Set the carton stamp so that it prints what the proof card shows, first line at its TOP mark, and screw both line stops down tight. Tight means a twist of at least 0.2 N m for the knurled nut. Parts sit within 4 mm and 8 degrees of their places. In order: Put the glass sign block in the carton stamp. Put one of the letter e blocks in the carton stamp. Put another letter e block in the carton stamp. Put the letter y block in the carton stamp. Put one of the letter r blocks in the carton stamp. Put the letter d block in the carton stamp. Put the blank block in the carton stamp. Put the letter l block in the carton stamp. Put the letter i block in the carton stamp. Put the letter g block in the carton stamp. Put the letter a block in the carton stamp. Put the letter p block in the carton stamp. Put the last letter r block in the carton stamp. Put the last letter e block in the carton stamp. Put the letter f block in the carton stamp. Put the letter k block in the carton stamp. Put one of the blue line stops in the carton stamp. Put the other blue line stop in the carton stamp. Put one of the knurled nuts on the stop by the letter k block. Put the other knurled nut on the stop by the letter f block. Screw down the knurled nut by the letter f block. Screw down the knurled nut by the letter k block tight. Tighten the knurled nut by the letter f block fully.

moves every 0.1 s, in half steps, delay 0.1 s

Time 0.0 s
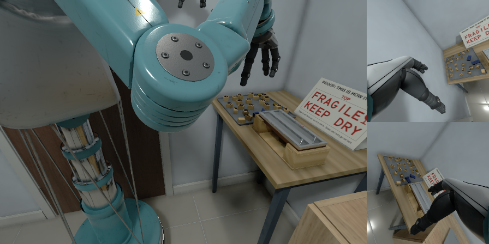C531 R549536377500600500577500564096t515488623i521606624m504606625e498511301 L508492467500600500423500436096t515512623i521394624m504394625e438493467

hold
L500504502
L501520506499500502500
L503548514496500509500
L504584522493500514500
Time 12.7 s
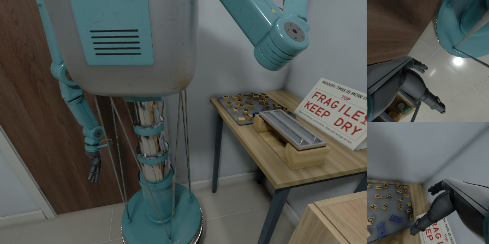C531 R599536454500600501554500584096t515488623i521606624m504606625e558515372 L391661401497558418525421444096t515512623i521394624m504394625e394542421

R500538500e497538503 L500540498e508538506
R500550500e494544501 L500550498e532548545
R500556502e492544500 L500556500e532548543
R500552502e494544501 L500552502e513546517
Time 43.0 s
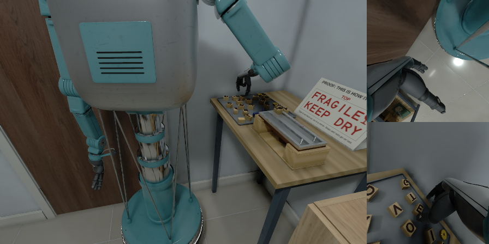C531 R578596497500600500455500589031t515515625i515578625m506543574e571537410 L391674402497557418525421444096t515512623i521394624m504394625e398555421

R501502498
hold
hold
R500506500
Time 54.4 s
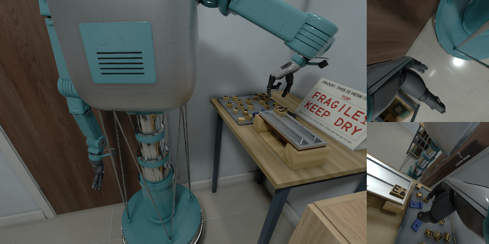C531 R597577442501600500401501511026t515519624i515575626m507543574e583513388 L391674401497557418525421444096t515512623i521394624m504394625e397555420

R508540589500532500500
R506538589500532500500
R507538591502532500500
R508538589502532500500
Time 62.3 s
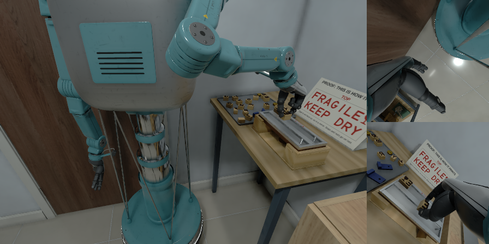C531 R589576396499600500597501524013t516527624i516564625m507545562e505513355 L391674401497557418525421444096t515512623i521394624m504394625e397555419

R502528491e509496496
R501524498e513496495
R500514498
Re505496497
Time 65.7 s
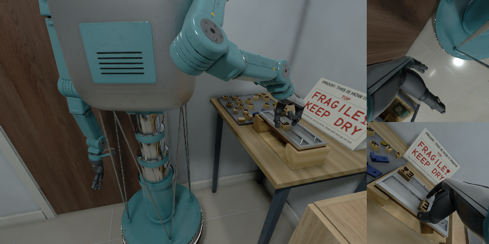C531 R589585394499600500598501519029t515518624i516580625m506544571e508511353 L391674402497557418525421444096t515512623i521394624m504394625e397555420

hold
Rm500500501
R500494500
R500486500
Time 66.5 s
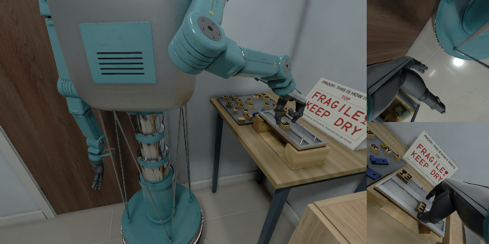C531 R589581394499600500598501519027t515518624i516576626m506544574e506510353 L391674402497557418525421444096t515512623i521394624m504394625e397555419

R513472534500496500500e526504495
R525486564500492500500e564508492 Le499500496
R532496583500488500500e593510493
R534500590500486500500
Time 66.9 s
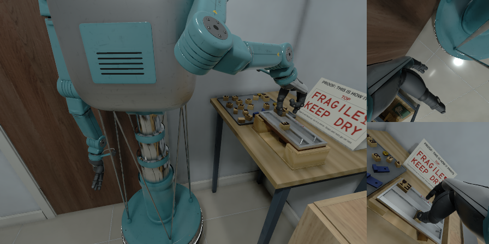C531 R591575402499600500598501522027t515518624i516576626m506544574e512511352 L391674401497557418525421444096t515512623i521394624m504394625e397555419

R533500589500486500500
R533500587500488500500e582542529
R533502587502488500500
R533502589502488500500
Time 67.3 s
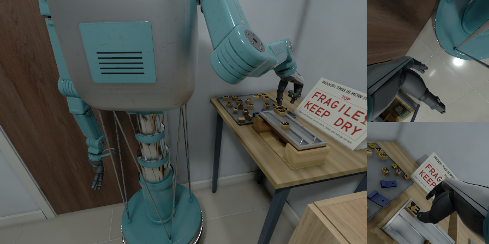C531 R598575421499600499595501532027t515518624i516576626m506544574e531518355 L391674401497557418525421444096t515512623i521394624m504394625e397555421

R535504586500488500500e562556556
R532508585500486498500
R530520583500488498500
R529534579500488500500
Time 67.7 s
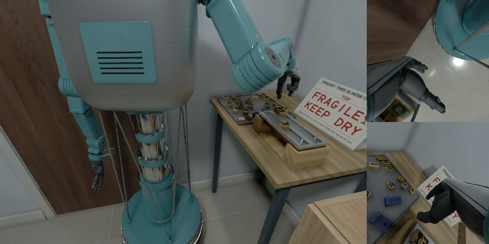C531 R605576439499600500592501540027t515518624i516576626m506544574e546528367 L391674402497557418525421444096t515512623i521394624m504394625e398555421

R527546574502490500500
R528554567502490500500
R526554561502490500500
R523552556501492498500
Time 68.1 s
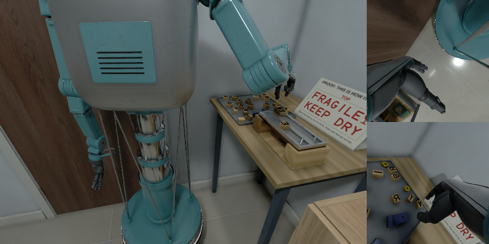C531 R611585455499600500588501547027t515518624i516576626m506544574e555535379 L391674402497557418525421444096t515512623i521394624m504394625e397555421

R517546541500494498500
R508536523
R502524508
hold
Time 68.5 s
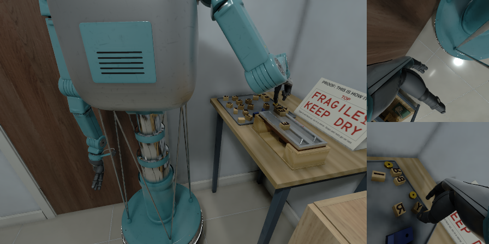C531 R615595464500600499586500551027t515518624i516576626m506544574e559538388 L391674402497557418525421444096t515512623i521394624m504394625e397555421

hold
hold
hold
R501508498
R502514500
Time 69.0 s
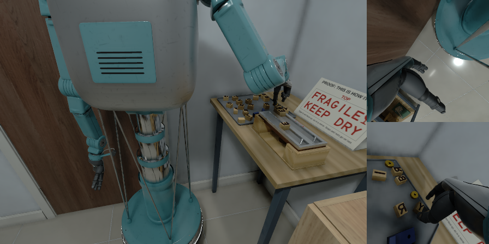C531 R615596465500600500586500551027t515518624i516576626m506544574e558539389 L391674402497557418525421444096t515512623i521394624m504394625e397555421

R500520502
R500520502
R500520500
R500514500
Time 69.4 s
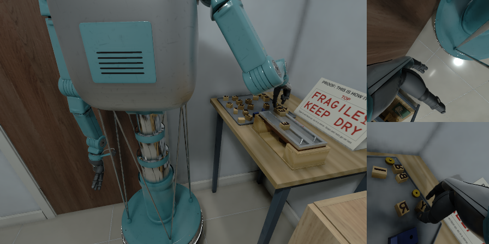C531 R615600464500600500586500551027t515518624i516576626m506544574e558540390 L391674402497557418525421444096t515512623i521394624m504394625e397555421

R502510500
R502506500
hold
hold
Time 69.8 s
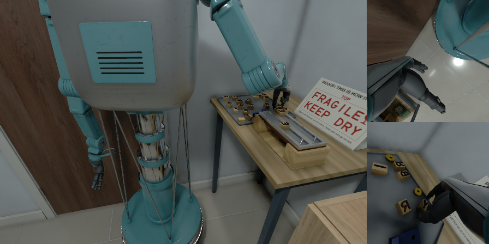C531 R616603464500600500586500551027t515518624i516576626m506544574e557540391 L391674402497557418525421444096t515512623i521394624m504394625e397555421

Rt500502500i500497500
Rt500504500i500495500
hold
Rt499504500i499495500
Rt499504500i499495500
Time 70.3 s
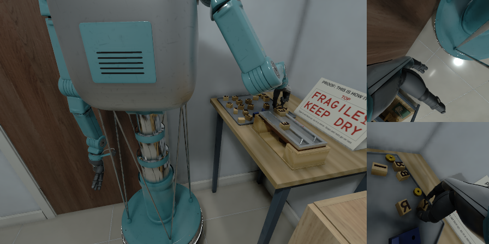C531 R616603465500600500586500551022t516521624i516572626m506544574e557541391 L391674402497557418525421444096t515512623i521394624m504394625e397555421

Rt500503500i500495500
Rt500504500i500494500
Rt500504500i500494500
Ri500494500
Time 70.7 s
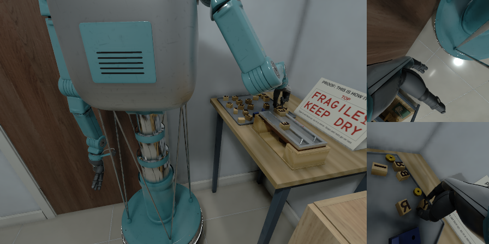C531 R616603464500600500586500551015t515525624i515566626m506544574e557541391 L391674402497557418525421444096t515512623i521394624m504394625e397555421

Rt500502500i500496499
Rt501507498i501492497m500500498
Rt501512497i502488496m500500497
Rt501513496i502488496
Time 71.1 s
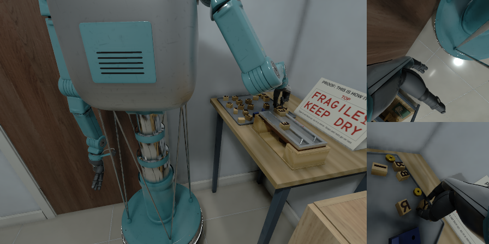C531 R616603464500600500586500551014t515525624i515564625m506544574e557540391 L391674402497557418525421444096t515512623i521394624m504394625e397555421

Rt501514497i502487497m500500497
Rm500500497
Ri502487496m500500497
Rm500500497
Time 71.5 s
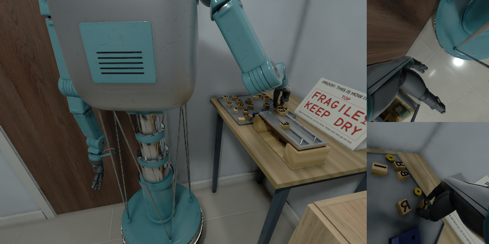C531 R616603464500600500586500551013t515526624i515564626m506544570e557540391 L391674402497557418525421444096t515512623i521394624m504394625e397555421

R500498500
R500480502m500500497
R498460500
R491442488500502500500m500500497
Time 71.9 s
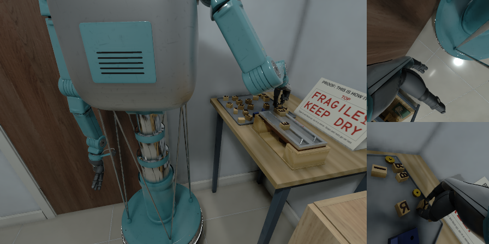C531 R616600465500600500586500551013t515526624i515563625m507544567e558540390 L391674402497557418525421444096t515512623i521394624m504394625e397555421

R481434474500506500500
R468440457500510500500m500501497
R457450445500512500500
R455456437500514500500
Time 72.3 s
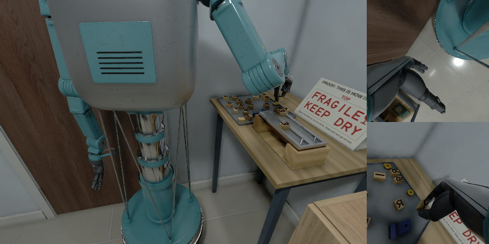C531 R611587458501600500588499547013t515526624i515563625m507544564e555537383 L391674402497557418525421444096t515512623i521394624m504394625e397555421

R456456435498514500500e455478445
R454460433498514500500 Le499500494
R450468432498514500500
R449480429500516502500
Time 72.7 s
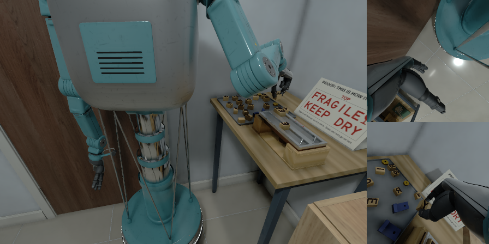C531 R601578444501600500593499537013t515526624i515563625m507545563e545533371 L391674402497557418525421444096t515512623i521394624m504394625e397555421

R452490426500516500500
R454498425498516500500
R452502428498516500500e429452458
R457506437500514500500e449438455
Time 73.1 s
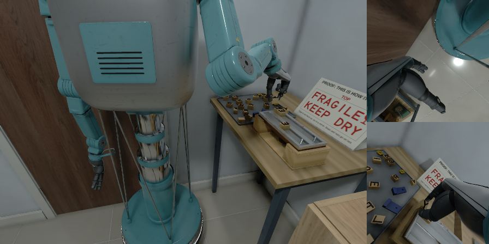C531 R590576428501600500597499526013t515526624i515563625m507545563e527528362 L391674401497557418525421444096t515512623i521394624m504394625e397555420

R462512450500510500500e470440462
R476522471e492460477 Le499500496
R489528488e510480489
R498522499 Le500498502
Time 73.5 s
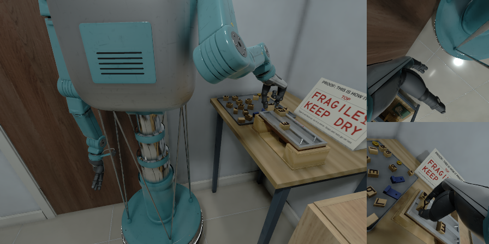C531 R584579419501600500598499520013t515526624i515563625m507545563e520516354 L391674402497557418525421444096t515512623i521394624m504394625e397555419

R499514502500502500500
hold
hold
hold
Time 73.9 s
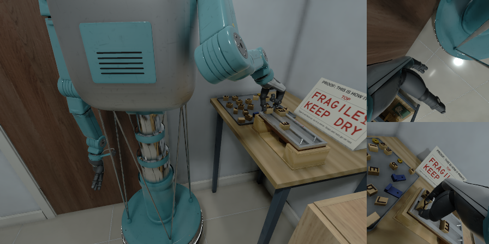C531 R583582419501600499598499519013t515526624i515563625m507545563e520517354 L391674401497557418525421444096t515512623i521394624m504394625e397555420

hold
R499502502
R497504503
R499508502
R500508500
R500508500
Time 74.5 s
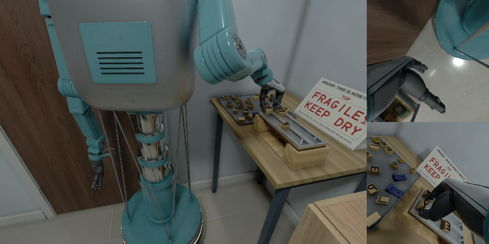C531 R583583420501600499598499520013t515526624i515563625m507545563e520518355 L391674402497557418525421444096t515512623i521394624m504394625e397555420

R500508500
R498506500
R499502502
R497500505
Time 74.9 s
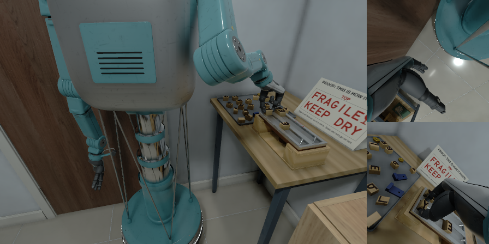C531 R583584420501600499598499520013t515526624i515564625m507545563e520518355 L391674402497557418525421444096t515512623i521394624m504394625e397555420

hold
hold
hold
Rt501507499i501493499
